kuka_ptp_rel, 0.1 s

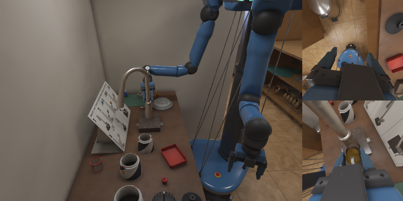R joints 14 9 88 45 -93 -70, 525 -166 143, 20 68 -71, 89 -43 -16, 48. L joints 50 8 102 0 -110 1, 331 520 146, 0 0 -100, 78 -62 0, 94. Torso joints 727. Base. Camera 804 867 780, -24 -82 -51, -95 30 -4

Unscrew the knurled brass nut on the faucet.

R: PTP_REL {A1 0.00, A2 -0.07, A3 0.10, A4 -0.03, A5 -0.03, A6 10.93}
